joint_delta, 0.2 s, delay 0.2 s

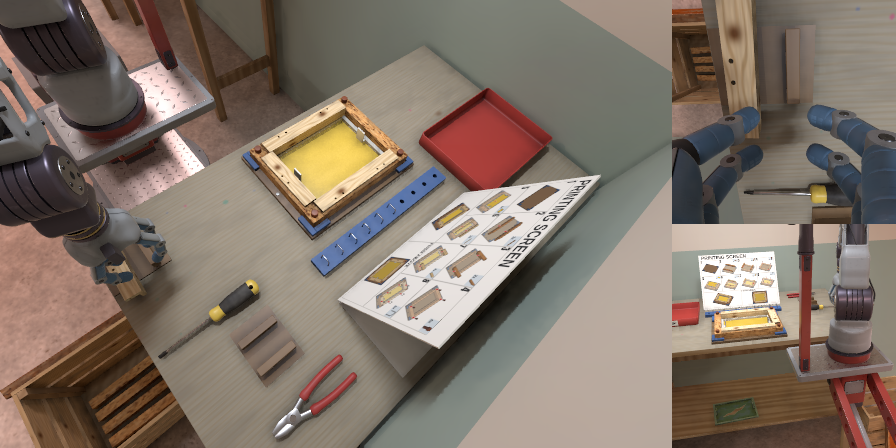R joints 17 18 128 1 34 -107, 688 -115 908, 0 1 -100, 1 100 1, 38, tips 18 -27 146, 18 27 146, -18 27 146, -18 -27 146. Torso joints 380. Base. Camera 1036 -15 1505, -27 35 -90, 65 75 10

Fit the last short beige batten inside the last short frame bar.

R551531497493472455499t500500500i500500500m500500500r500500500 B500500500
